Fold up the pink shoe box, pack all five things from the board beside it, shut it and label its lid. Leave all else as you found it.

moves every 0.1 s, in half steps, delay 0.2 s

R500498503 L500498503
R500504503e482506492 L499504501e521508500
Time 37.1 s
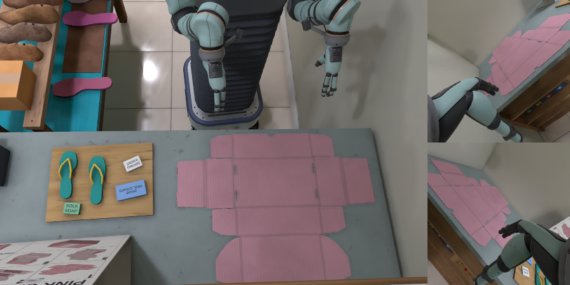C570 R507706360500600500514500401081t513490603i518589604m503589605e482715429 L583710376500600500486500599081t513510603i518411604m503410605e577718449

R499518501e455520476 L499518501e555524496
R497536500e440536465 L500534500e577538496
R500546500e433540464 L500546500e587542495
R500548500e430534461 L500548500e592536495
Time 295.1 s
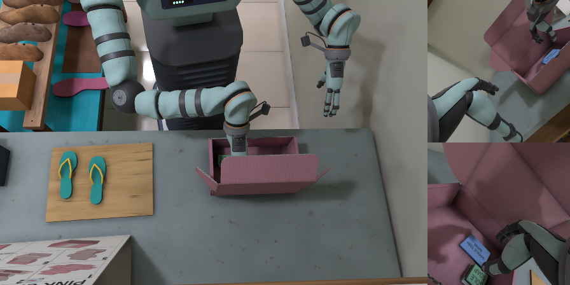C570 R519717318501600499506499400053t513507605i518572605m503572605e446696350 L581704357502598479493521598081t513511603i518411604m504410605e597719436

R398494532e413522505
R397498525
R396502512503494503500
R397508501503486503500
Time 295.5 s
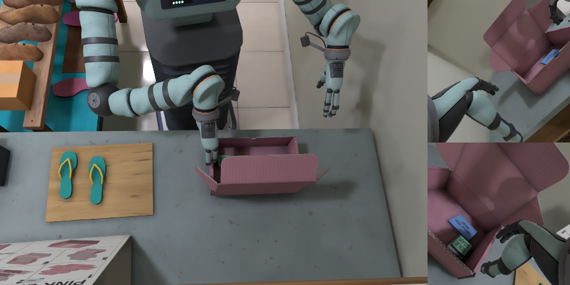C570 R498715324501600499506499400054t513506605i518573605m503572605e427701351 L581704357502598479493521598081t513511603i518411604m504410605e597719436

R401508494501472501500
R407506489501460501500
R410506484501454501500e399508552
R412506482500450500500
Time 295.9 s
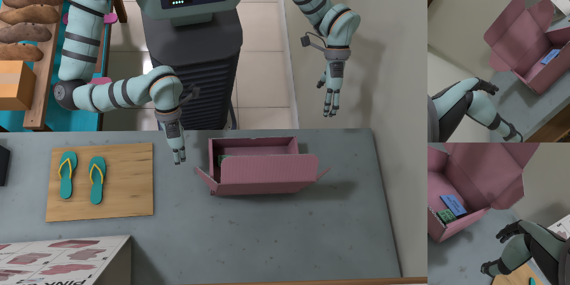C570 R479717323500600500522500402054t513506605i518573605m503572605e409703356 L581704357502598479493521598081t513511603i518411604m504410605e597719436

R415506482500450500500
R417506483499450501500
R416504481499450501500e445492546
R415502480500450500500e457492539
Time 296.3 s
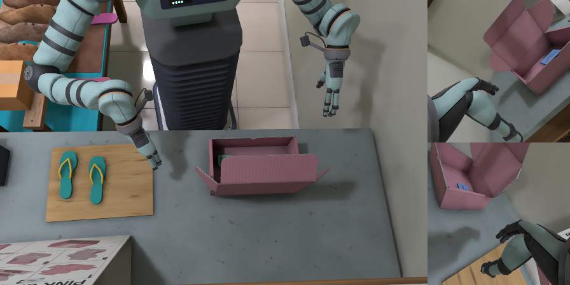C570 R460719319500600500556500417054t513506605i518573605m503572605e388703368 L580704357502598479493521598081t513511603i518411604m504410605e597719436

R416502481500452500500e467488529
R415504482499452501500e475486520
R416504484500450503500e484486509
R419504484501450501500
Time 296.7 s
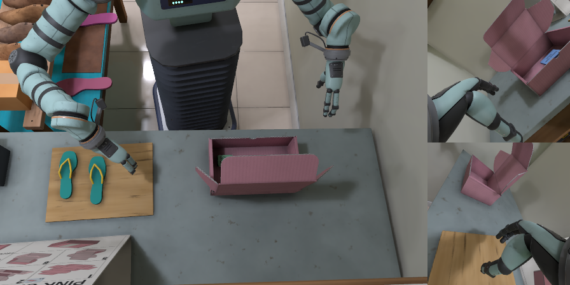C570 R439720313500600500585500447054t513506605i518573605m503572605e376700378 L580704357502598479493521598081t513511603i518411604m504410605e597719435

R417504485500450500500
R416504484499450501500
R416506484500452503500
R414512485500458503500
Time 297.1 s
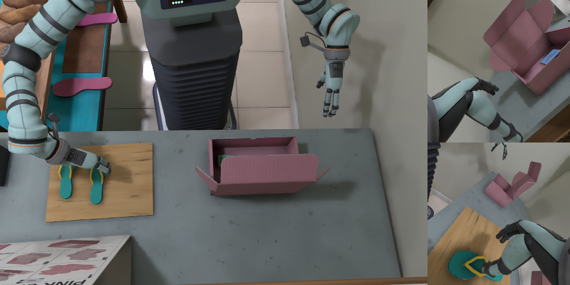C570 R423721310501600500598499478054t513506605i518573605m503572605e374697378 L580704357502598479493521598081t513511603i518411604m504410605e597719435

R416526484500470503500
R424536487500484503500
R455526495
R484508501
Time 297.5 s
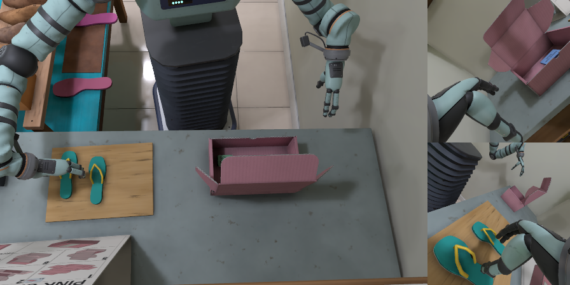C570 R404726305502600500600498505054t513506605i518573605m503572605e375692373 L580704357502598479493521598081t513511603i518411604m504410605e597719435

hold
hold
hold
hold
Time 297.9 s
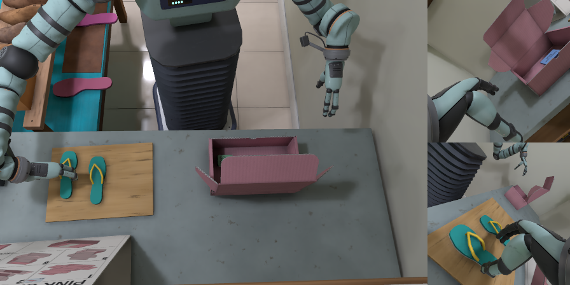C570 R400729305501600500600499506054t513506605i518573605m503572605e376692372 L580704357502598479493521598081t513511603i518411604m504410605e597719435

R501522507500504503500t500502500i500499500
R499546514500510503500t500507500i500496500m500498500e506536519
R499548511500508500500t500503500i500498500
R500536506t500505500i500497500m500498500
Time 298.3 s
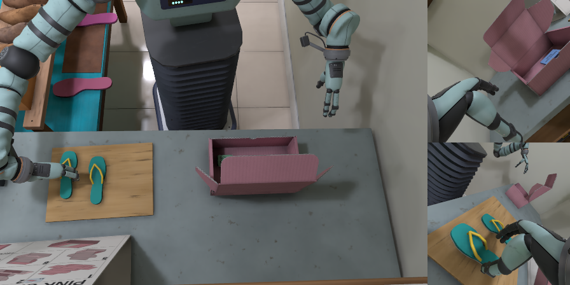C570 R400732306499600500600501504053t513507605i518572605m503572605e376693373 L580704357502598479493521598081t513511603i518411604m504410605e597719435

R500518503t500499500i500499500
Rm500499500
hold
hold
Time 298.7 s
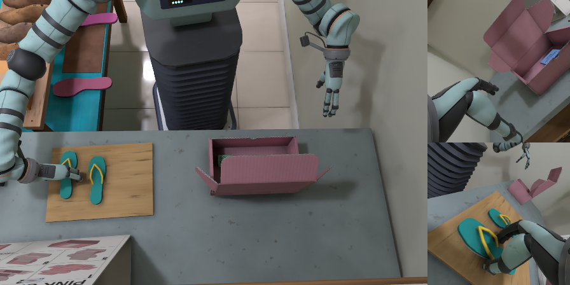C570 R400739307500600500600500501047t513510605i518569605m503570605e378699375 L580704357502598479493521598081t513511603i518411604m504410605e597719435

Rt500502500i500497500m500497500
Rt500508500i500492500m500492500
Rt500512500i500488500m500488500
Rt500511500i500488500m500488500
R499500501t500511500i500488500m500489500
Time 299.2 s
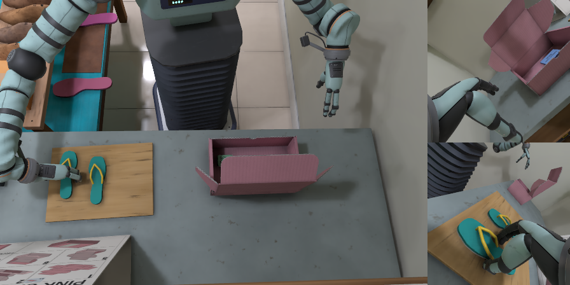C570 R400739307500600500600500501037t513514605i518565606m503563605e378699375 L580704357502598479493521598081t513511603i518411604m504410605e597719435

Rt500503499i500497499m500500499
Rt500511497i500496498m500498498
R499498501t501519494i500493497m500495497
R501476501i500492498
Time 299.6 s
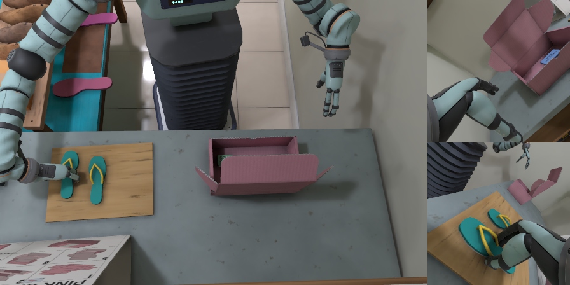C570 R400739306500600500600500501029t513518605i518558605m503560605e378699375 L580704357502598479493521598081t513511603i518411604m504410605e597719435

R507448502t501520495i500489498m500491498
R513426502m500490498
R514420504t501518495i499489497
R510448505t501519494
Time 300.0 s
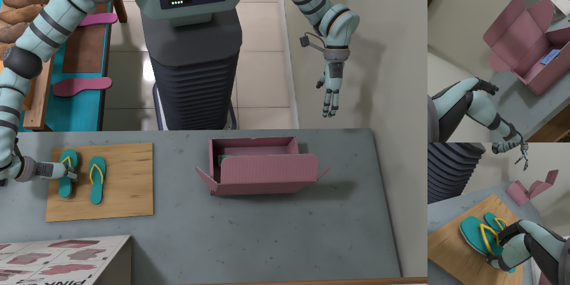C570 R401730306499600500600501501026t513520604i518558605m503560605e375694375 L580704357502598479493521598081t513511603i518411604m504410605e597719435

R504482504
R501496501
hold
R508496503500504500500
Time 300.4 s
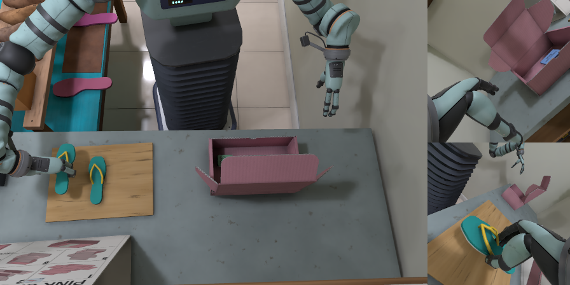C570 R402723307499600500600501501026t513520604i517557605m503559605e374691374 L580704357502598479493521598081t513511603i518411604m504410605e597719435

R539492511500522500500
R573488518500540500500
R588484521499550499500e493526531
R592482522499552499500e499524523
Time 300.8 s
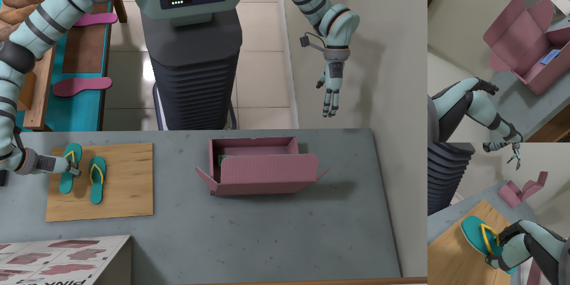C570 R408723308499600500599501490026t514520604i517557605m503559605e373692376 L580704357502598479493521598081t513511603i518411604m504410605e597719435

R594484521499552499500e502518511
R594486521500552497500t500519494e506512500
R592486522500552497500e510508491
R592484522499552499500e518506478
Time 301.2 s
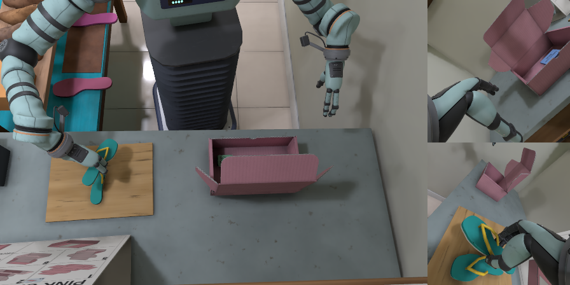C570 R431720313499600501586501448026t513520604i517557605m503559605e372697381 L580704357502598479493521598081t513511603i518411604m504410605e597719435

R591486521499552499500e529506466
R589490522499550499500e541508456
R591488524499550499500e554508444
R591488524499552499500e570506435
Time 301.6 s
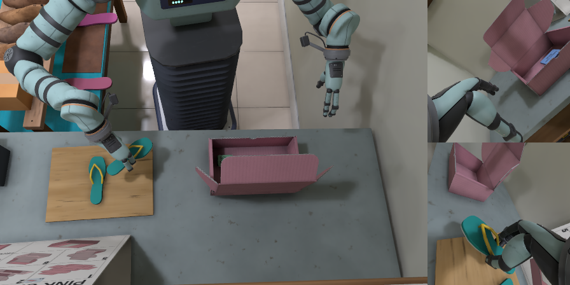C570 R451718317499600500559501419026t513520604i517557605m503559605e379698374 L580704357502598479493521598081t513511603i518411604m504410605e597719435

R589486522500552497500e583502431
R590486519500550497500t499519494m501491496e596494430
R593488517500544500500e607490434
R597488515500536500500
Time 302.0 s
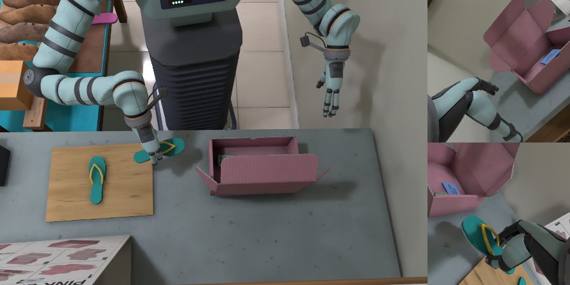C570 R471716322500600500524500403026t513520604i517557605m503559605e396698359 L580704357502598479493521598081t513511603i518411604m504410605e597719435

R601490509499522499500
R605494503499510499500
R607496503
R607496503e607496493
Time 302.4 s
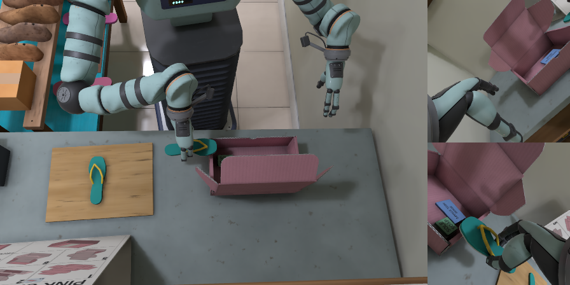C570 R490715323499600500506500400026t512520604i517557605m504559605e415695350 L581704357502598479493521598081t513511603i518411604m504410605e597719435

R603498502
R600500501
R602502500
R603504499
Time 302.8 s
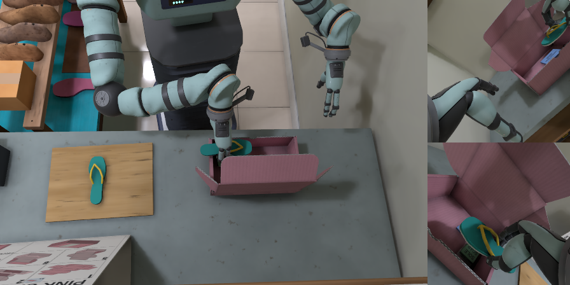C570 R517715324499600500505500400026t512520604i517557605m504559605e444692348 L581704357502598479493521598081t513511603i518411604m504410605e597719436

R594512497t502519495m500491497
R575524497
R544548501
R513570502
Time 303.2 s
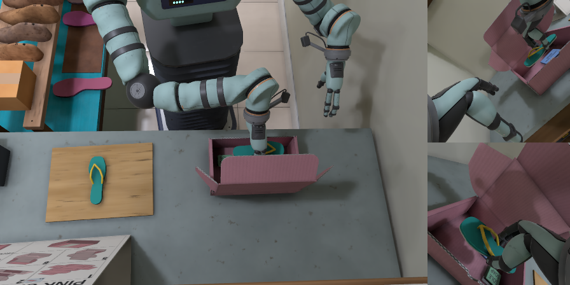C570 R536718323498600500505500400026t512520604i517557605m504559605e460688352 L581704357502598479493521598081t513511603i518411604m504410605e597719435

R499578501
R496578501
R496560501
R497538500
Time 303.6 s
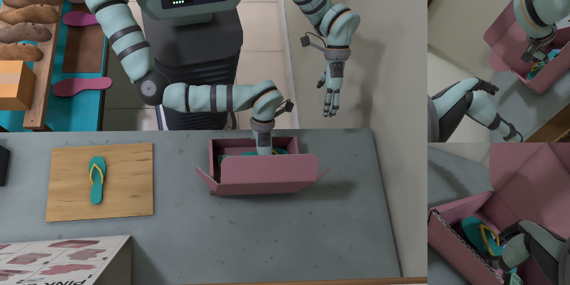C570 R540733324499600500506500400026t512520604i517557605m504559605e464692356 L581704357502598479493521598081t513511603i518411604m504410605e597719435

R497518500
hold
hold
R496500501
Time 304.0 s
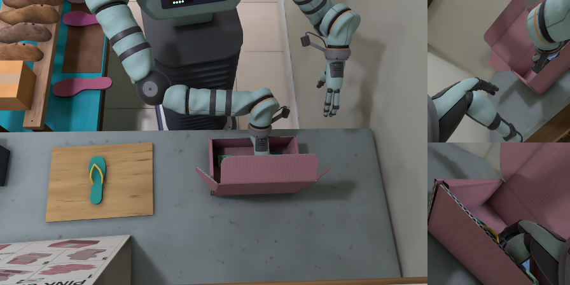C570 R540740323500600500506500400026t512520604i517557605m504559605e464695358 L581704357502598479493521598081t513511603i518411604m504410605e597719435

Rt501515496i500493498m500493498
Rt500505499i500498499m500498499
Rt500499500i500501500m500501500
Rt500498500i500501500m500501500
Rt500498500i500501500m500501500
Rt500497500i500502500m500502500
Rt500493500i500507500m500506500
Rt500492500i500508500m500507500
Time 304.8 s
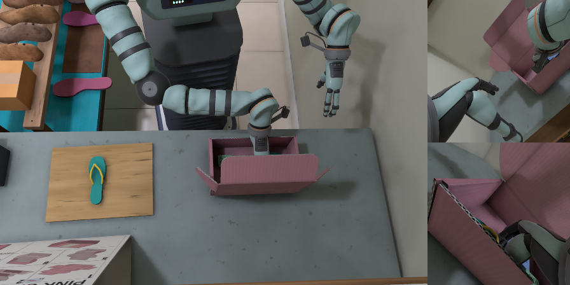C570 R540741323500600500506500400029t512518604i517559605m503561605e464695358 L581704357502598479493521598081t513511603i518411604m504410605e597719435

Rt500492501i501509501m500507501
Rt501493501i501507501m500505501
Rm500504501
Ri501504500
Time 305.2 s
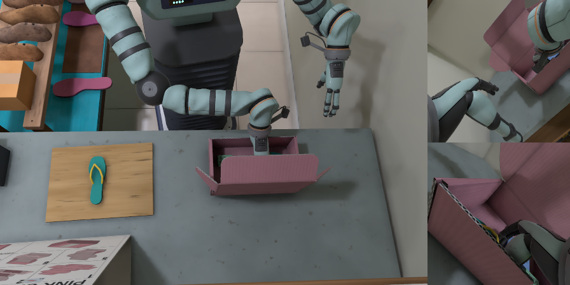C570 R540741323500600500506500400040t512514604i517565605m503567605e464695358 L581704357502598479493521598081t513511603i518411604m504410605e597719435

R497496503e502492496
R497468503t500501500i500500499m500501500
R500434503t500508500i499495500m500498500
R497410503t501515498i499490499m500494499
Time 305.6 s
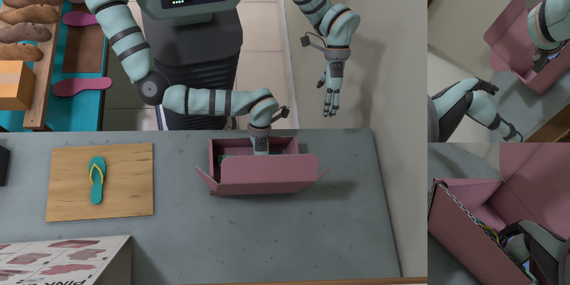C570 R540740323500600500506500400048t513510605i518570605m504570606e464694356 L581704357502598479493521598081t513511603i518411604m504410605e597719435

R489402502t501520496i499487499m500492499
R462420502t500498500i500500501m500499500e476480479
R435444502t499489501i500505501e449494473
R412470503t499487502e424494466
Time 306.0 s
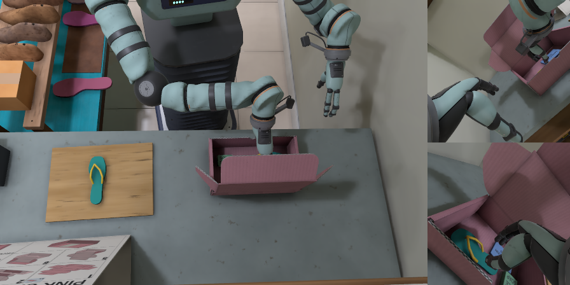C570 R539721324500600500506500400024t514525603i517559604m504564605e461689353 L581704357502598479493521598081t513511603i518411604m504410605e597719435

R396488504e408498469
R392494505e402506480
R392494508
R390498509
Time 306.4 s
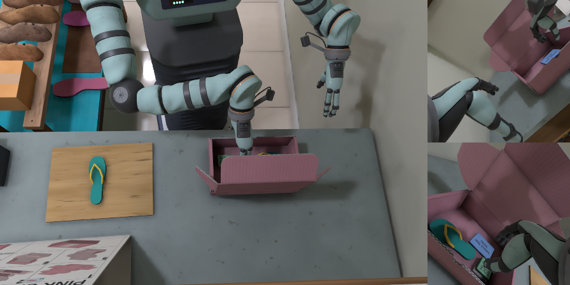C570 R519716324501600499506499400041t513513605i517566606m504566605e441690347 L581704357502598479493521598081t513511603i518411604m504410605e597719435

R389502505
R394504498503496503500
R401506492503486503500
R416506487501474501500e406528539
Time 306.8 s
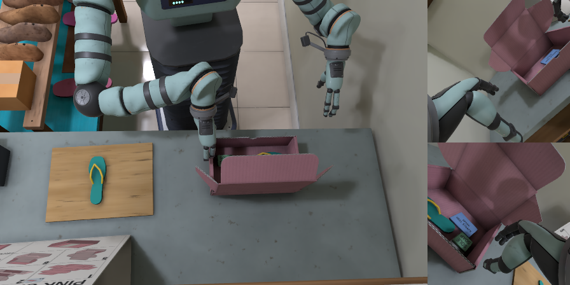C570 R496716325501600499507499400041t512512605i517566606m504566605e419691347 L581704357502598479493521598081t513511603i518411604m504410605e597719436

R426506483501462501500e415532546
R432506481501454501500e418518546
R436504479500452500500
R436502479500450500500
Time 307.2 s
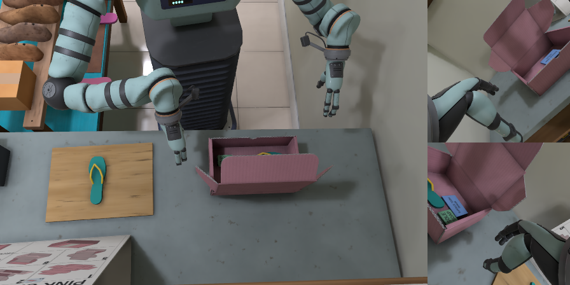C570 R478717321500600501529501404041t512512605i517566606m504566605e399696356 L581704357502598479493521598081t513511603i518411604m504410605e597719435

R436502479500450500500
R436504479500450500500
R436506479499450501500
R435506481499450501500e469496528
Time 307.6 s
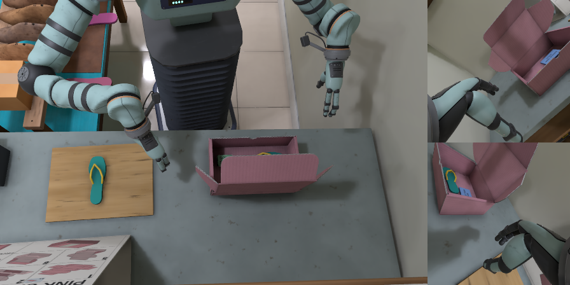C570 R465719316500600501563501422041t512512605i517566606m504566605e384694365 L580704357502598479493521598081t513511603i518411604m504410605e597719435

R436506482500450500500
R437504484500450500500
R437502481500450500500
R439502480500450500500
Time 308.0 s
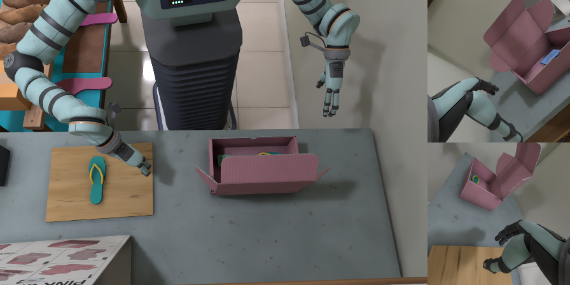C570 R450720311500600500587500451041t512512605i517566606m504566605e378693370 L580704357502598479493521598081t513511603i518411604m504410605e597719435

R440504481499450501500
R440506481499452501500
R439510480499454501500
R436526479500466503500
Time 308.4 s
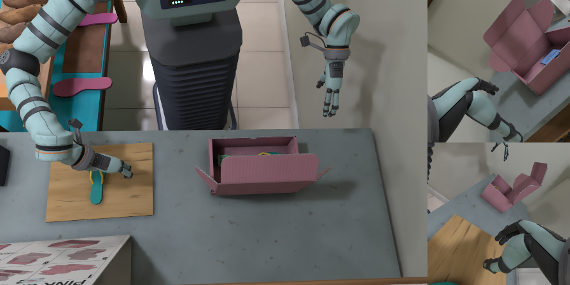C570 R438721307500600500598500482041t512512605i517566606m504566605e378691369 L580704357502598479493521598081t513511603i518411604m504410605e597719435

R437538481500480503500
R461526489
R487506498500498503500
hold
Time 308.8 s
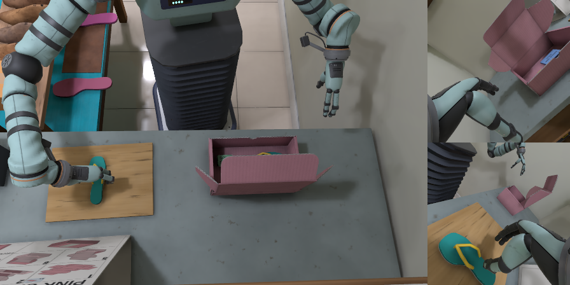C570 R425727302501600500600499508041t512512605i517566606m504566605e381691366 L580704357502598479493521598081t513511603i518411604m504410605e597719435

hold
R501522507500498500500t500498500i500502500m500502500
R500546508500496500500t500497500i500504500m500503500
R498548507t500497500m500503500
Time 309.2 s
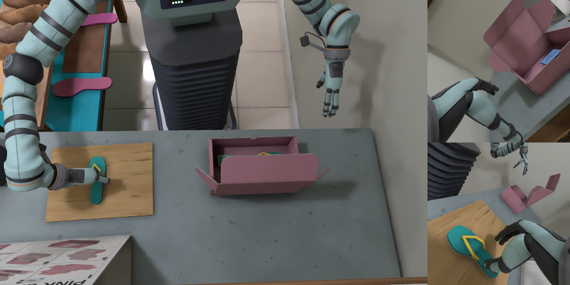C570 R423728301500600500600500509041t512512605i517566606m504566605e381691366 L580704357502598479493521598081t513511603i518411604m504410605e597719435

R500536506499498501500
R501518504
R501502501500500500500
hold
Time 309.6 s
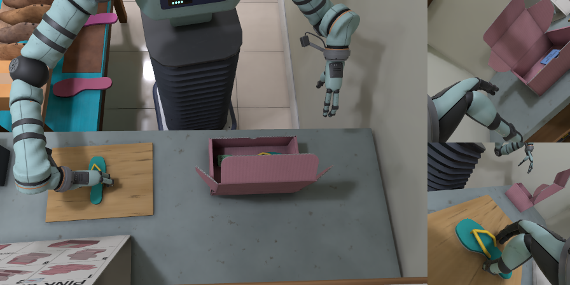C570 R423738302500600500599500511047t512510605i517569606m503569605e383695367 L580704357502598479493521598081t513511603i518411604m504410605e597719435

hold
Rt500503500i500498500m500497500
R500498503t500509500i500492500m500492500
Rt500512500i500489500m500488500
Rt500512500i500488500m500488500
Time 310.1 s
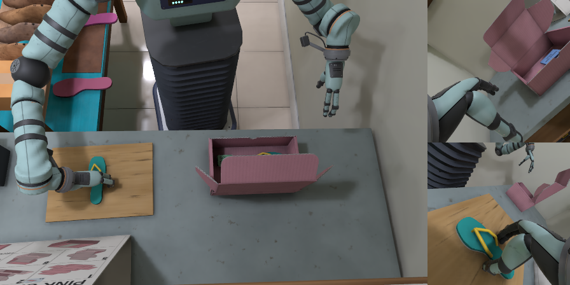C570 R423739302500600500599500511045t512511605i517569606m504568605e383696367 L580704357502598479493521598081t513511603i518411604m504410605e597719435

Rt500510500i500488500
Rt501507498i500495499m500499499
Rt502515495i500493497m500497498
Rt502521493i500489496m500495497
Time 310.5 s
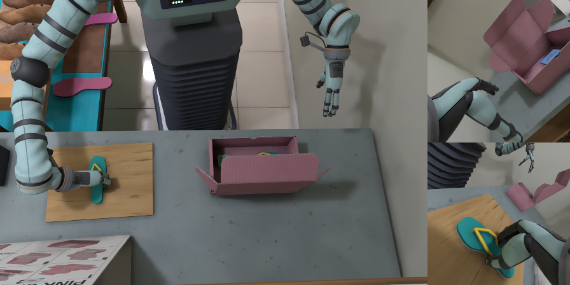C570 R423739303500600500599500511027t512519605i517559606m503558606e383696367 L580704357502598479493521598081t513511603i518411604m504410605e597719435

Rt502519494m500494498
R500494503t501519494i500486496m500492497
R503474503
R505450503
